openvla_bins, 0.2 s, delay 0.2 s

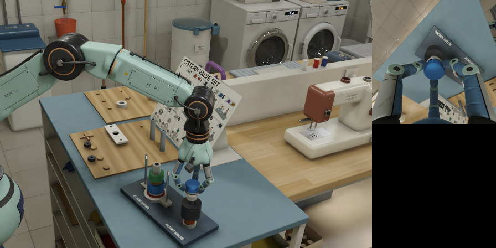R 20 169 1232, -6 88 48, -74 -36 56, 37, tips 0 -25 146, 23 13 146, -23 14 146. Base. Camera 902, 6 -87 -48

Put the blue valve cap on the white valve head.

128 128 128 126 152 141 39 128 128 128 128 128 128 128 128 128 128 128 128
